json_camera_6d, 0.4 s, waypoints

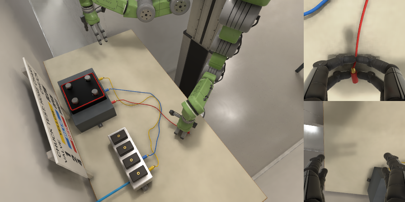R -321 -384 1043, -1 51 86, 65 66 -38, 126, tips 18 -74 147, 18 74 147, -18 74 147, -18 -74 147. L 160 153 946, -2 51 86, 54 -72 44, 0, tips 18 10 131, 18 -5 131, -18 -13 130, -18 13 130. Base. Camera 895, 1 -51 -86
{"right": {"position": [-0.321, -0.384, 1.043], "rotation": [0.760, -0.555, 0.338, 0.649, 0.660, -0.378], "gripper": 0.126, "thumb": [0.018, -0.074, 0.147], "index": [0.018, 0.074, 0.147], "middle": [-0.018, 0.074, 0.147], "ring": [-0.018, -0.074, 0.147]}, "left": {"position": [0.160, 0.153, 0.946], "rotation": [-0.844, -0.470, 0.257, 0.535, -0.723, 0.436], "gripper": 0.000, "thumb": [0.018, 0.010, 0.131], "index": [0.018, -0.005, 0.131], "middle": [-0.018, -0.013, 0.130], "ring": [-0.018, 0.013, 0.130]}, "base": [0.000, 0.000, 0.000]}

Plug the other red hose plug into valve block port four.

{"right": {"position": [-0.321, -0.385, 1.043], "rotation": [0.760, -0.554, 0.339, 0.649, 0.660, -0.377], "gripper": 0.126, "thumb": [0.018, -0.074, 0.147], "index": [0.018, 0.074, 0.147], "middle": [-0.018, 0.074, 0.147], "ring": [-0.018, -0.074, 0.147]}, "left": {"position": [0.158, 0.145, 0.930], "rotation": [-0.839, -0.476, 0.262, 0.543, -0.719, 0.433], "gripper": 0.000, "thumb": [0.018, 0.005, 0.129], "index": [0.018, 0.003, 0.127], "middle": [-0.018, -0.007, 0.127], "ring": [-0.018, 0.007, 0.127]}, "base": [0.000, 0.000, 0.000]}
